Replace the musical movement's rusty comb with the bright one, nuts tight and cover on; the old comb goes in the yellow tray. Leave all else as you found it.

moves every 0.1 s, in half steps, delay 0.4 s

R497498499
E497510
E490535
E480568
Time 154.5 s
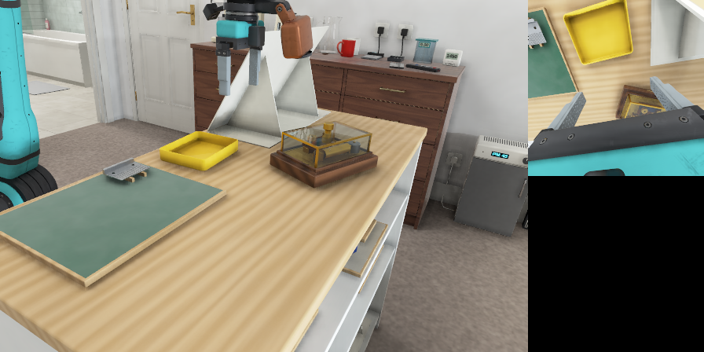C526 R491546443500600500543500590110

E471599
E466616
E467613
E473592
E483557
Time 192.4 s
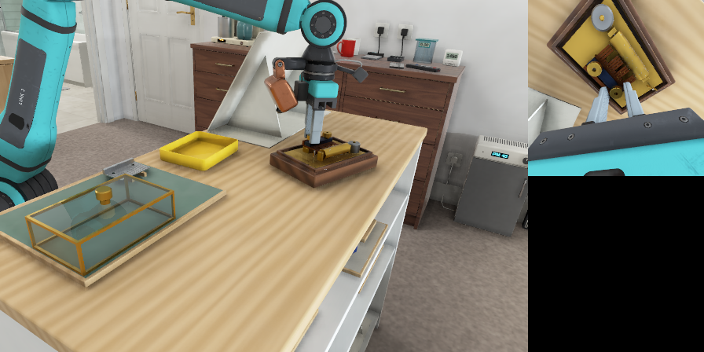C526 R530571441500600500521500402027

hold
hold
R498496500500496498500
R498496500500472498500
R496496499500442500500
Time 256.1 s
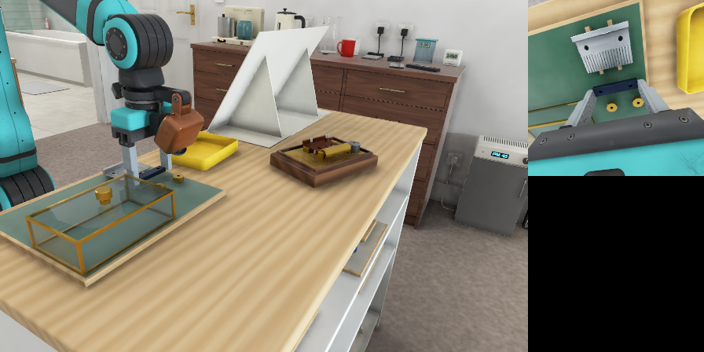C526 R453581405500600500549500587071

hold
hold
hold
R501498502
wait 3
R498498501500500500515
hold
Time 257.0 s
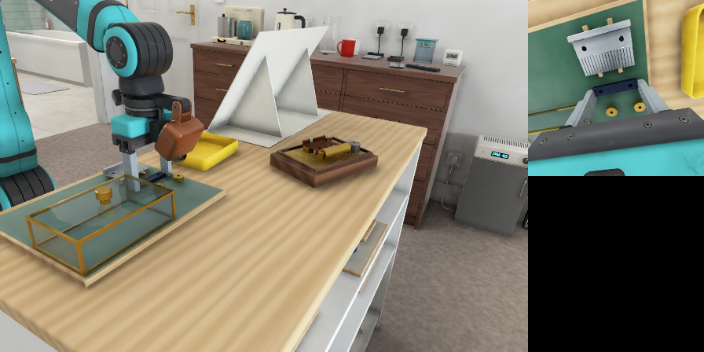C526 R453583405500600500549500587071

hold
hold
R498496501
R499488503
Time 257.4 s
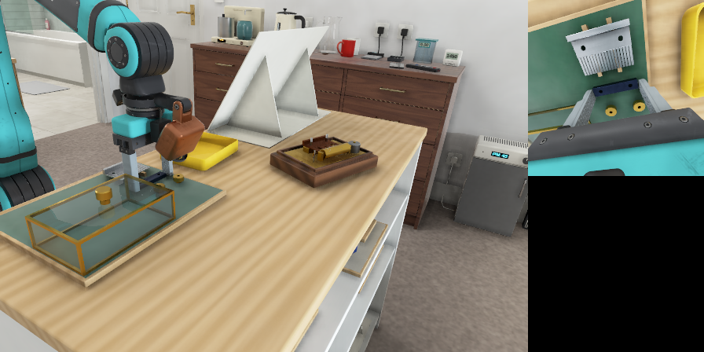C526 R453583406500600500549500587085

R503474505
R522444515500504500500
R550420527500508500500
R589416546500512500500
R620428562500516500500
R640450571500518500500
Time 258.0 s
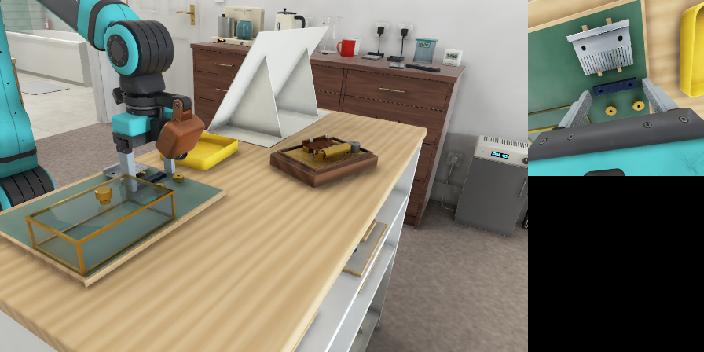C526 R453582406500600500549500587086

R649470576500520500500
R652482580500520500500
R651490583502522499500
R651494581502522499500
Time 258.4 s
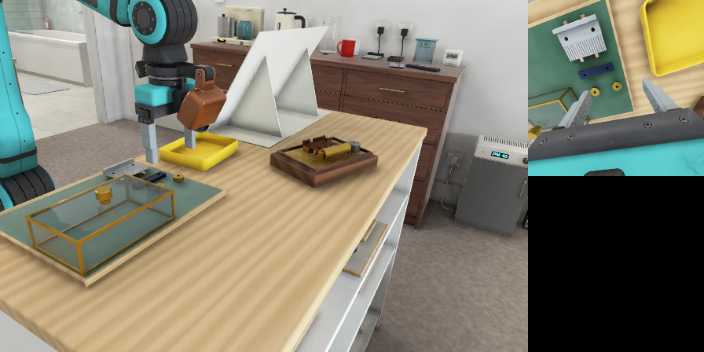C526 R465569412500600500554500584086

R649496574502522499500
R648500572502520499500
R646502572501520499500
R644502571501520499500
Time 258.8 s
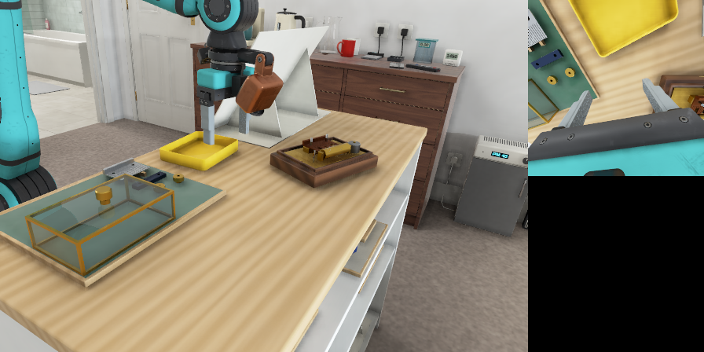C526 R490565424499600499563501577086

R633502566501518499500
R600506550501514499500
R562510532
R529508516
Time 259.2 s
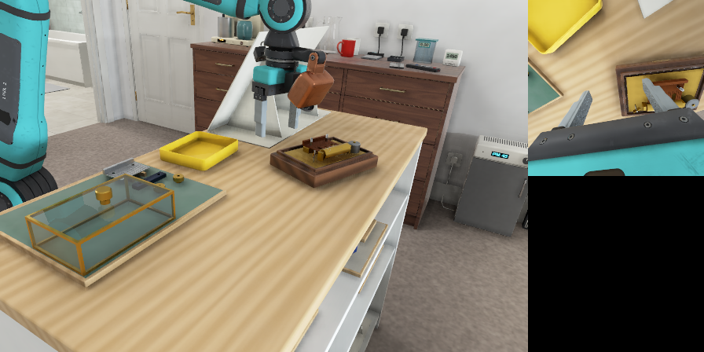C526 R514565436499600500572501569086

R509502508500502497500
hold
hold
R497498498500500500500
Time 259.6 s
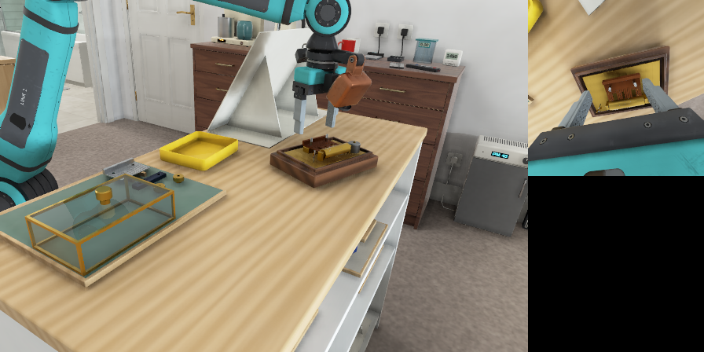C526 R533567445499600500578501563086

hold
hold
hold
hold
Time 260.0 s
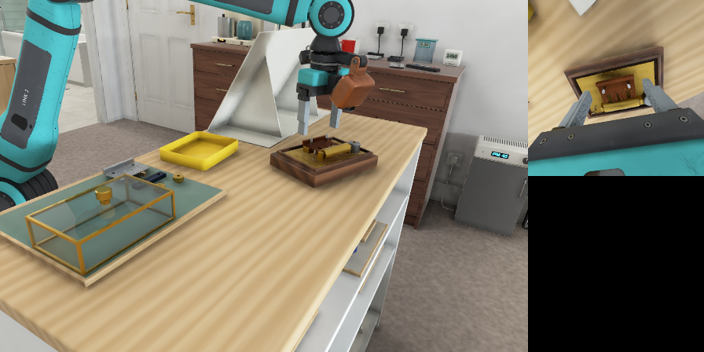C526 R534567446500600500579500562086

hold
hold
R497496498
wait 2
R498498499
R498502499
R501510498
R501520498
R500528500
R498532499
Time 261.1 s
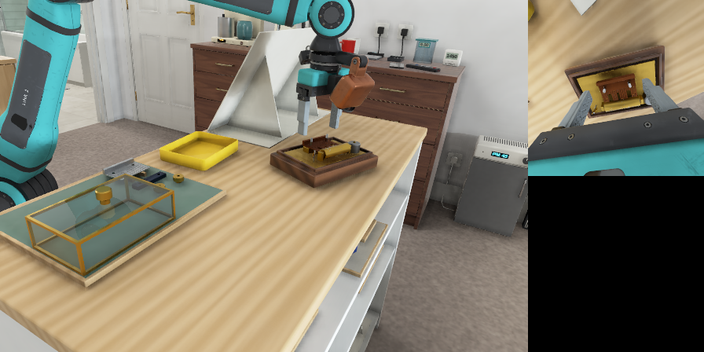C526 R534567446500600500578500562086

R497524500
R496514499
hold
hold
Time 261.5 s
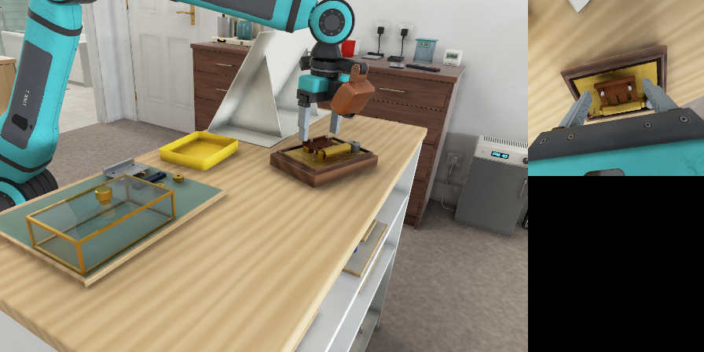C526 R535571446500600500578500562086

R498498499
R498498499500500500478
hold
hold
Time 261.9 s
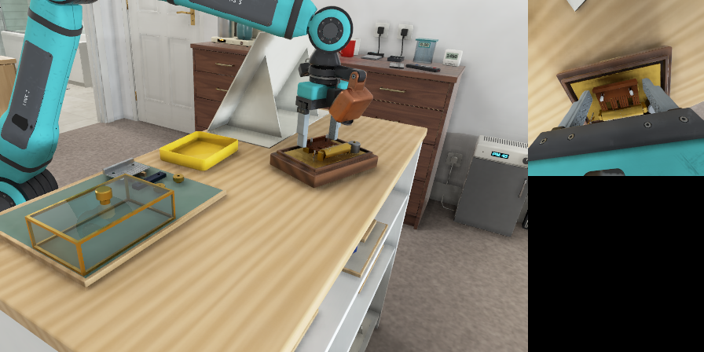C526 R534574446500600500578500562086

hold
R497494500
R497490500
R496478499
R496464499
R496458499
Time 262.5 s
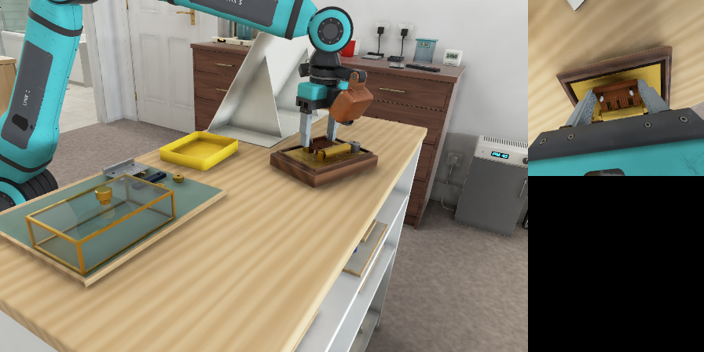C526 R534574446500600500578500562071

R497464500
R497474500
hold
hold
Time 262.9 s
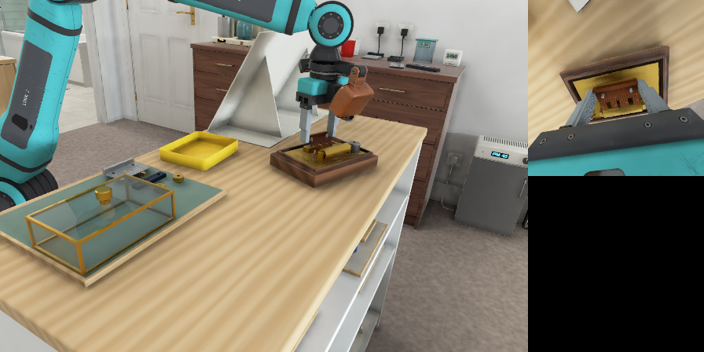C526 R534571446500600500578500562071

hold
hold
R491494493500498500500
R477492484500494500500
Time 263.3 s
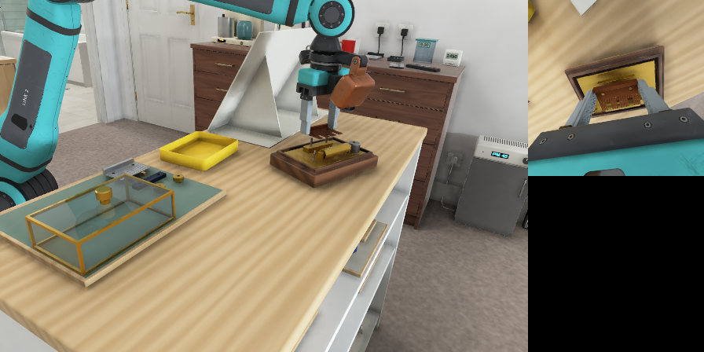C526 R534567446500600500578500562071

R449490465500488500500
R416492448501482498500
R387494439501478498500
R366498440500476500500
R356496457500474500500
R350492476499472501500
